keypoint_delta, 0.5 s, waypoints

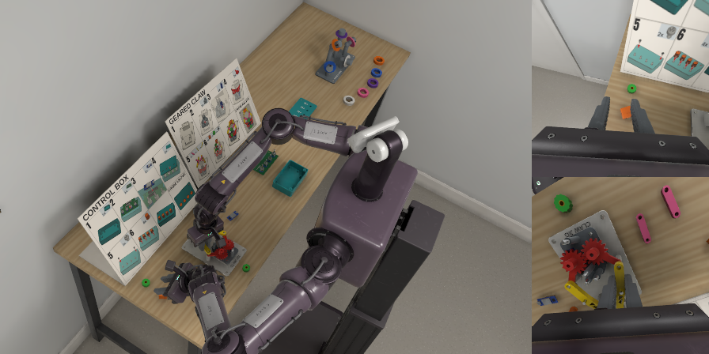R 6 1604 922, 0 100 0, -77 0 -64, 13. L -111 1555 747, -62 74 24, 36 0 93, 32. Base. Camera 1674, 10 79 60, 99 -13 0

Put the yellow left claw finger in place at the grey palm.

R500500502492500492510500507 L500500500500499500500500500 B500500500
